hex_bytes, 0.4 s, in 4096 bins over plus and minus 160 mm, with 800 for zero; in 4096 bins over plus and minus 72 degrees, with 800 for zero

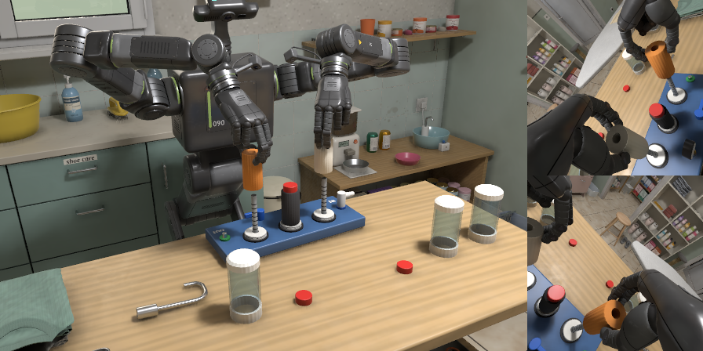R -36 351 949, 0 100 0, 63 0 -77, 34, tips 15 21 124, 24 71 125, 6 71 125, -10 42 56, -22 42 51. L 124 349 1031, 0 100 0, 18 0 98, 35, tips 15 -21 124, 25 -71 126, 6 -70 125, -11 -43 56, -22 -42 51. Camera 576, -1 39 92, 100 3 0

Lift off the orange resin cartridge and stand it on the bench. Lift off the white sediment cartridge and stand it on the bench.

7BF96A7F8802802827CA980E80B7FA80080080080080080080080080080080080069671E7EE7FE800781CA5800800800800800800800800800800800800800800800
